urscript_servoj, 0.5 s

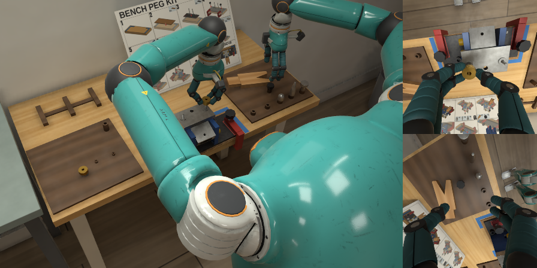R joints 77 68 -56 92 87 -92 -118, 515 -308 142, 0 0 -100, -93 38 0, 76, tips 0 -47 146, 12 46 147, -12 46 147. L joints 106 26 -82 77 -85 84 152, 492 -42 150, 2 2 -100, 18 98 2, 16, tips 0 18 145, 12 -16 147, -12 -15 146. Torso joints 461. Base. Camera -182 425 934, 54 -37 -75, -53 -85 3
servoj([1.3373, 1.1928, -0.9858, 1.6028, 1.5146, -1.6075, -2.0619]) # right
rq_move(101) # right
set_thumb([0.000, -0.047, 0.146]) # right
set_index([0.012, 0.046, 0.147]) # right
set_middle([-0.012, 0.046, 0.147]) # right
servoj([1.8532, 0.4590, -1.4265, 1.3510, -1.4884, 1.4615, 2.6574]) # left
rq_move(223) # left
set_thumb([0.000, 0.018, 0.145]) # left
set_index([0.012, -0.016, 0.147]) # left
set_middle([-0.012, -0.015, 0.146]) # left
set_torso([0.461])
set_base([0.000, 0.000, 0.0000])

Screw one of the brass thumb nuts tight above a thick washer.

rq_move(100) # right
servoj([1.8307, 0.4566, -1.4252, 1.3310, -1.4857, 1.4437, 2.6421]) # left
rq_move(253) # left
set_thumb([0.000, 0.004, 0.141]) # left
set_index([0.012, -0.004, 0.142]) # left
set_middle([-0.012, -0.006, 0.143]) # left
